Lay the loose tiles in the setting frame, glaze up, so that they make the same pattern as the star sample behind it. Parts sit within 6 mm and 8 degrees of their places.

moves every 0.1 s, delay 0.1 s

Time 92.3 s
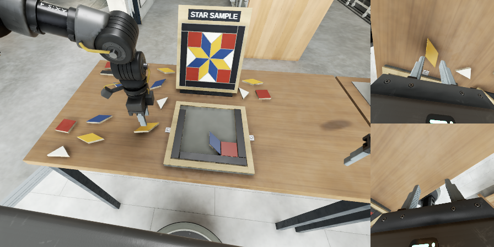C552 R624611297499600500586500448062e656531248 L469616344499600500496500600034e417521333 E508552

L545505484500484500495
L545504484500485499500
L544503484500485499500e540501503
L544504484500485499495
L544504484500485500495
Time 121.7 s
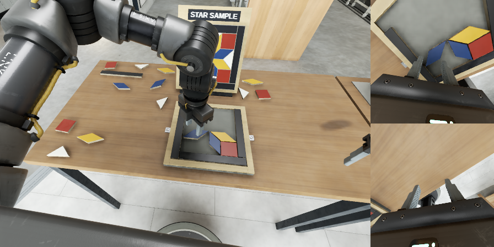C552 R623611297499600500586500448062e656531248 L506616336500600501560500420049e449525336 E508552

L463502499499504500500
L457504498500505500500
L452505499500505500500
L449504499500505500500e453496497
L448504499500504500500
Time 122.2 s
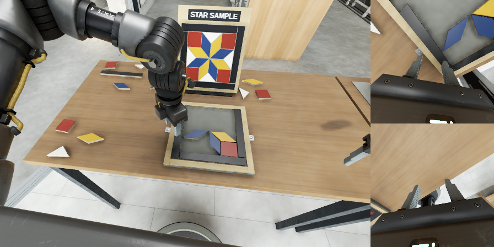C552 R624611297499600500586501448062e656531248 L485615336500600500554500416049e428524336 E508552

L448504498500504501504
L448504498499504501500
L449504499500505500500
L449504499500505500500
L449505498500504500497e452501480
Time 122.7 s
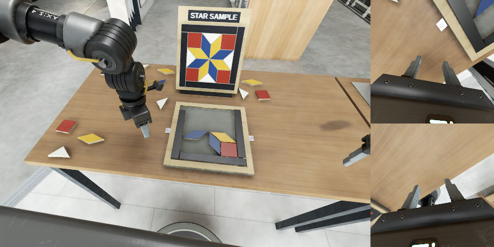C552 R624612297499600500586500448062e656531248 L460616335501600501547500412053e404525330 E508552

L449504498499504500500
L449504498500504500500
L450504498500505501500
L450505498500505501500
L451505498500505501500
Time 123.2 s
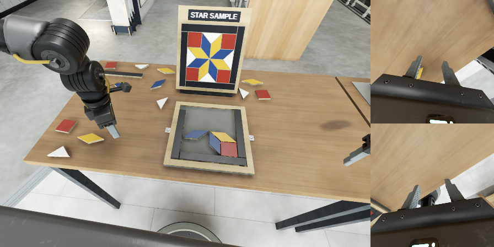C552 R624611297499600500586501448062e656531248 L436616334500600500540500408050e381526318 E508552

L452505498500504500500e462506469
L458507499500504500500
L464511499500504500500
L474515499500504501500
L482516500500503501500
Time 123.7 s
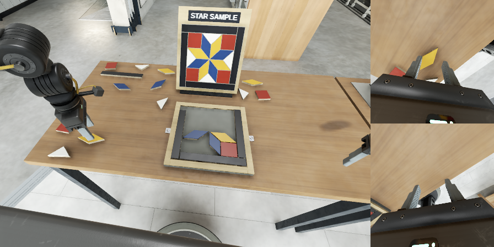C552 R624612297499600500586500448062e656531248 L417619333501600500533500406050e366531306 E508552

L490515500
L495513500
L498510500
hold
L500505500
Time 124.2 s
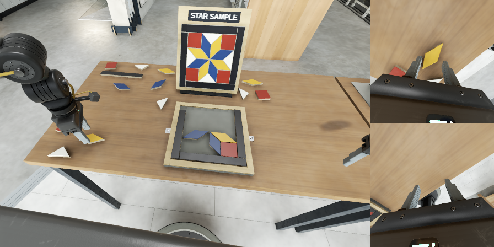C552 R624612297499600500586500448062e656531248 L414623333500600500532500405050e365534305 E508552

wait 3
L500505500
L500507501500501500500
L501510501
L501514502
L501516501
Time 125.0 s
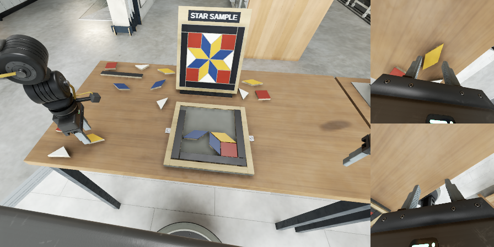C552 R624612297499600500586500448062e656531248 L414624334500600500531500405050e365535306 E508552

L500516501
L500513500
L500509500
hold
hold
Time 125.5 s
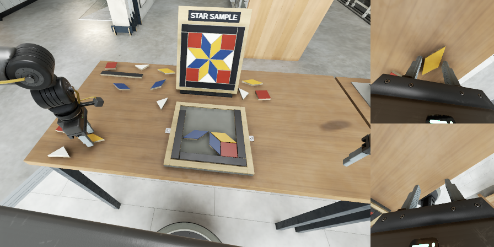C552 R624612297499600500586500448062e656531248 L414629334500600500531500405050e366537307 E508552

L500504500500500500496
hold
L500504500500500500496
L500504500500500500496
L500504500500500500496
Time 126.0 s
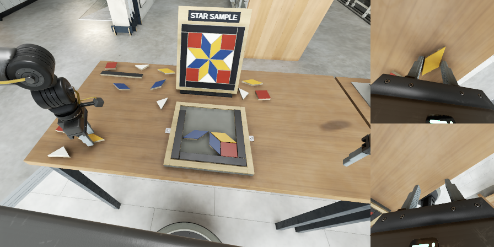C552 R624612297499600500586500448062e656531248 L414629334500600500531500405042e366537307 E508552

L500504500500500500496
L500504500500500500496
L500504500500500500496
hold
L500504500500500500496
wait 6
L500502500
L500500500
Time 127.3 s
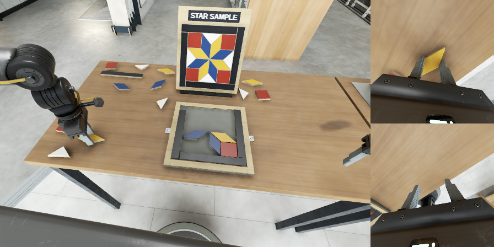C552 R624612297499600500586500448062e656531248 L414629334500600500531500405037e366537307 E508552

L500495500
L500491499
L500487499
L501486500500499500500
L504486500500498500500
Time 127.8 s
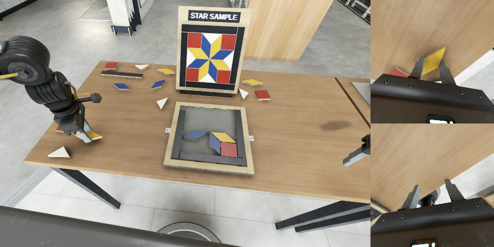C552 R624612297499600500586500448062e656531248 L414623334500600500532500405037e365534305 E508552

L508488500500496500500e505487501
L514492499500493500500
L519497499500491500500
L526501498499489500500
L532504498499489500500
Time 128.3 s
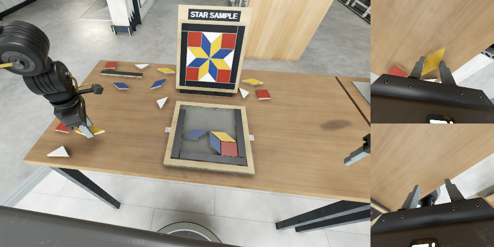C552 R624611297499600500586500448062e656531248 L422617334500600500543500410037e370529309 E508552

L537504498500488500500
L541503497500488499500
L543503497500488499500
L544504498500488500500e539492526
L544505498500488500500
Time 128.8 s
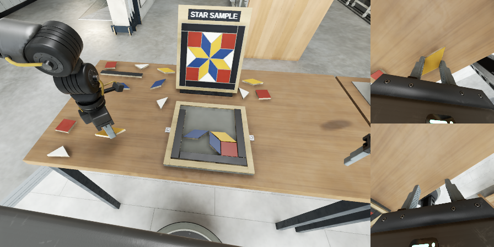C552 R624611297499600500586500448062e656531248 L441617332500600500560500420037e386526321 E508552

L545504498500487500500
L544503497500487499500
L544503497500488499500
L544503497500488500500e544495516
L544504497500488500500
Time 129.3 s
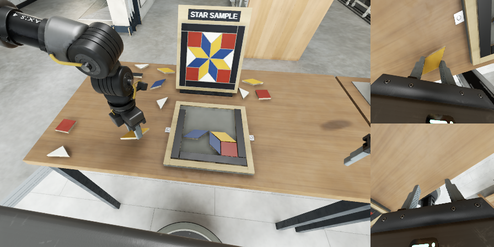C552 R624611297500600500586500448062e656531248 L463617331500600500576500435037e407524331 E508552

L544504496500488500500
L544504496500488500500
L544503497500488500500
L544504498500488499500
L544504497501488499500e544499504
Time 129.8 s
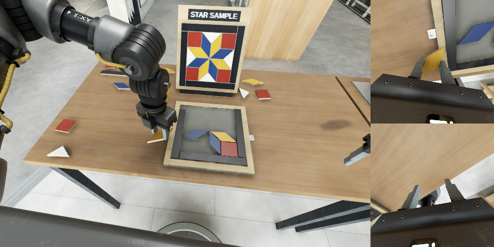C552 R624611297499600500586500448062e656531248 L486617330500600499588500453037e428524336 E508552

L544504497500488500500
L544503497500488500500
L543504497500488500500
L540504498501487500500
L535505498501488500500
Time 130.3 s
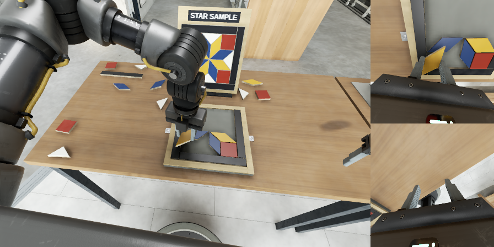C552 R624612297499600500586500448062e656531248 L505618329500600500596500471037e449526336 E508552

L530506498500488499500
L524508499500490499500
L517509500500492499500
L511510500500494500500
L506510500500496500500
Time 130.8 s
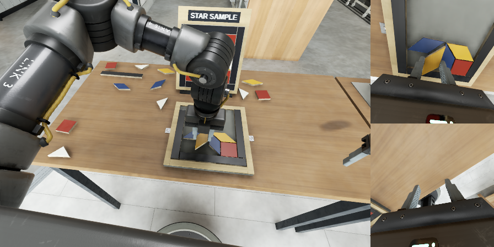C552 R624612297499600500586500448062e656531248 L516619328500600500599500486037e459529335 E508552

L502509499
L500507500
hold
L500505500
L500504500
hold
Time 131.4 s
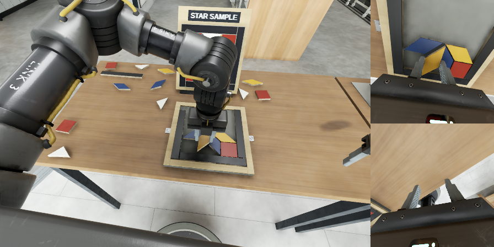C552 R624612297499600500586500448062e656531248 L517621328500600500599500488037e460530335 E508552

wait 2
L500504500
L500505500
L500507501
L499508501
L499509501500499500500
L499509500
